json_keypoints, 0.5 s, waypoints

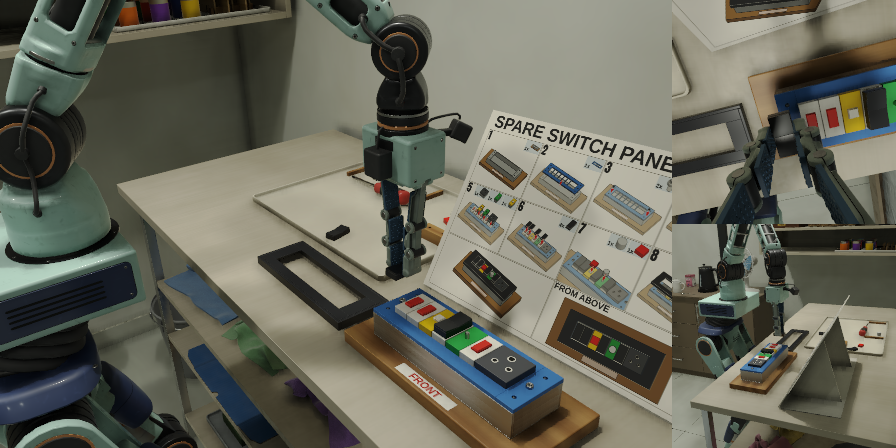R 404 -291 131, 0 1 -100, 1 -100 -1, 21. Base. Camera -73 -866 545, 49 76 -44, 82 -56 -6
{"arm": {"points": [403.5, -292.0, 250.6, 403.8, -270.2, 130.8, 404.1, -311.6, 130.4]}, "base": [0.0, 0.0, 0.000]}

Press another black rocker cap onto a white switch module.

{"arm": {"points": [395.4, -323.9, 239.1, 396.5, -307.4, 119.1, 396.3, -340.2, 119.1]}, "base": [0.1, -0.6, 0.000]}
